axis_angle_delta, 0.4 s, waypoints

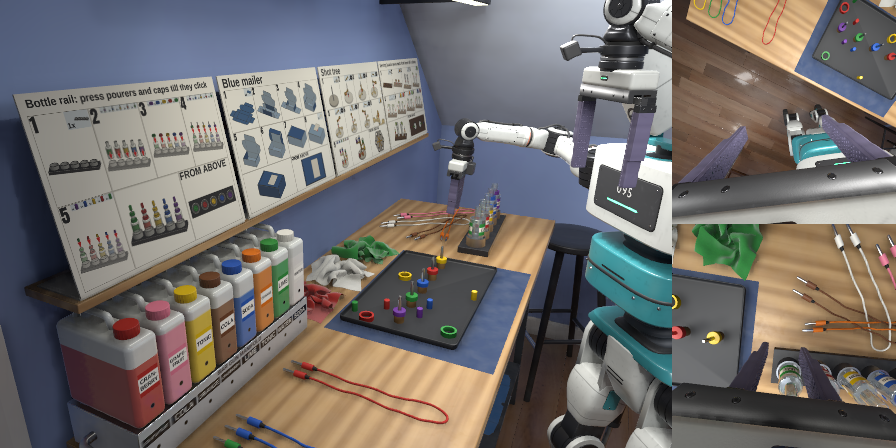R 310 -575 1028, 7 -6 -100, -56 -83 1, 52. L 331 173 1337, 0 0 -100, 0 -100 0, 128. Base. Camera 886 967 1548, -11 -93 -34, -99 12 0

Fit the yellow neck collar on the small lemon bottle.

right position: 10.3 10.3 -3.4; rotation: 0.03 -0.01 1.00 18.6
left position: 0.0 0.0 0.0
base: 0.0 0.0 0.0
